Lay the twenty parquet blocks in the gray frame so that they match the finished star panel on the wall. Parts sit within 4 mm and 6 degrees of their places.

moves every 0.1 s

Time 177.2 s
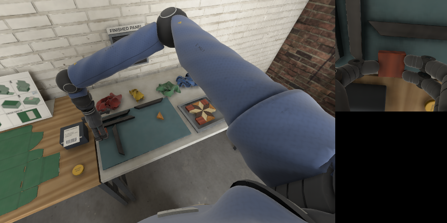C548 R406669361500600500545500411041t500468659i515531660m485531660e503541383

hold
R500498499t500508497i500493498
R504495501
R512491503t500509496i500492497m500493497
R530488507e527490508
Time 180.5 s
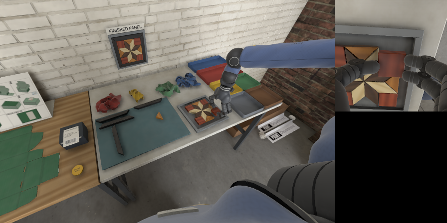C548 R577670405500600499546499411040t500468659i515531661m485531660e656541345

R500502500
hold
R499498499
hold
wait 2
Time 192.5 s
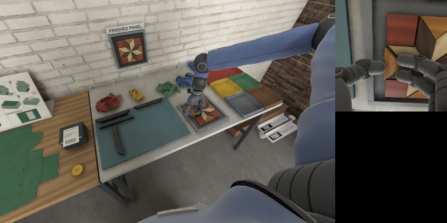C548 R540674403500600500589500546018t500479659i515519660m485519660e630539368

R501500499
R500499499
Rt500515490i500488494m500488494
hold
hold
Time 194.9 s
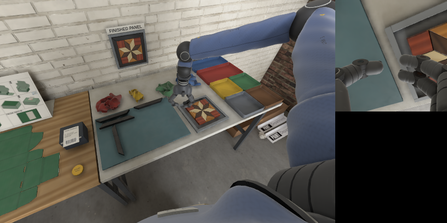C548 R516663411500600500600500495026t500475658i515523660m485524660e610535379

R436498518500538500500
R436499519501538500500
R438500521501537500500e441512518
R441501520501536500500e443505514
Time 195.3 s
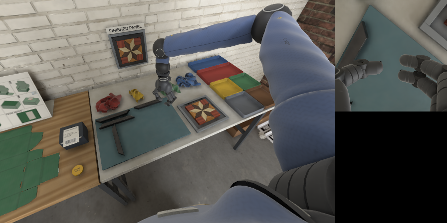C548 R489663420501600499581499442026t500475658i515523660m485524660e584540388

R444503518501534500500e441501511
R454508514501527500500e453505507
R464512510502520501500e465513505
R479513505501513501500
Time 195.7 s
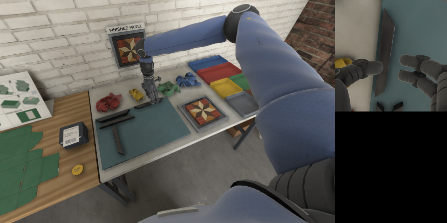C548 R468668426501600499550499413026t500475658i515523660m485524660e563542392

R490509502501506501500
R498507499
R499502499501500500500
hold
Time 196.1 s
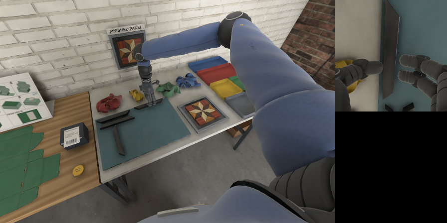C548 R465672427500600499545499411026t500475658i515523660m485524660e560546392

hold
hold
R500504499
R499509500
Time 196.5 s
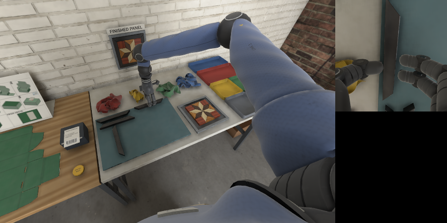C548 R466673427500600500545500411026t500475658i515523660m485524660e560546392

R499510499
R499508499
R499504499
R499501499
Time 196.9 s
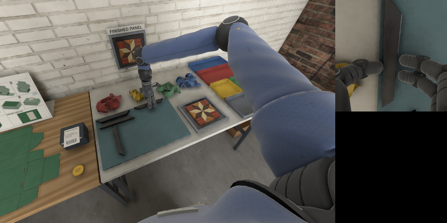C548 R465677427500600499545499411026t500475658i515523660m485524660e559549392

hold
Rt500506501i500494500m500495500
hold
Rt500505500m500495500
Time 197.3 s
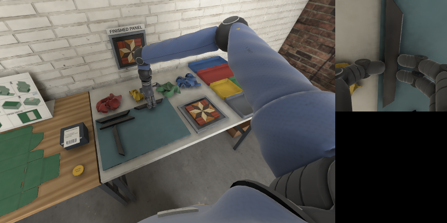C548 R465677427500600500545500411020t500478659i515520661m485520661e559549392

Rt500499499i500499499m500500499
R500499499t500502498i500496498m500498499
Ri500497498
R500497499m500497499
R499493499t500503499i500497499
R499488499
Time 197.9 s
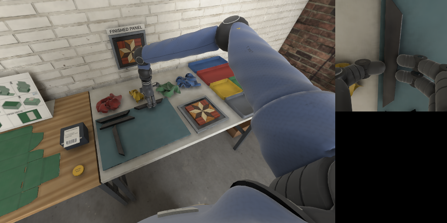C548 R465676427500600500545500411018t500478659i515519660m485519660e559548392

R499483498t500504498i500497499
R500482498i500496499m500497499
R500484499t500505498
R499490499i500495498m500496498
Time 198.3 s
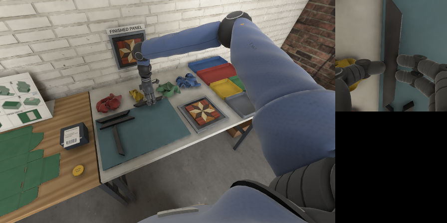C548 R465670427500600500545500411018t500478659i515519660m485519660e560545392

R499495499t500506497m500495498
Rt500507497i500494498
hold
Rt500508496i500493497m500494497
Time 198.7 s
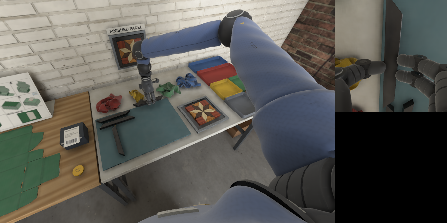C548 R465669427500600500545500411018t500479659i515519661m485519660e560544392

R502495499
R508489499t500509495i500492496m500493496
R522485500
R540483502e538488495
